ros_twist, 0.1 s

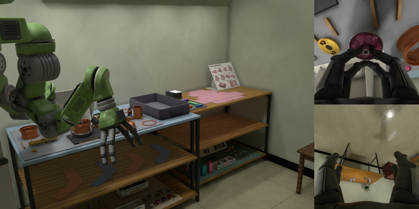R 105 -568 1069, 3 -34 -94, 100 8 0, 126, tips 18 -74 147, 18 74 147, -18 74 147, -18 -74 147. L 551 461 869, 16 19 -97, -77 64 0, 12, tips 19 12 146, 18 -16 146, -18 -5 146, -18 6 146. Base. Camera -520 -1148 1454, 79 56 -26, 57 -82 -4

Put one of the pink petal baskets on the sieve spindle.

right_twist: {linear: {x: 0.000, y: 0.000, z: 0.000}, angular: {x: 0.00, y: 0.00, z: 0.00}}
right_gripper: {position: 0.126}
right_thumb: {thumb_x: 0.000, thumb_y: 0.000, thumb_z: 0.000}
right_index: {index_x: 0.000, index_y: 0.000, index_z: 0.000}
right_middle: {middle_x: 0.000, middle_y: 0.000, middle_z: 0.000}
right_ring: {ring_x: 0.000, ring_y: 0.000, ring_z: 0.000}
left_twist: {linear: {x: 0.106, y: -0.140, z: 0.193}, angular: {x: -0.01, y: 0.00, z: -0.85}}
left_gripper: {position: 0.000}
left_thumb: {thumb_x: 0.000, thumb_y: 0.000, thumb_z: 0.000}
left_index: {index_x: 0.000, index_y: 0.000, index_z: 0.000}
left_middle: {middle_x: 0.000, middle_y: 0.000, middle_z: 0.000}
left_ring: {ring_x: 0.000, ring_y: 0.000, ring_z: 0.000}
cmd_vel: {linear: {x: 0.000, y: 0.000}, angular: {z: 0.00}}
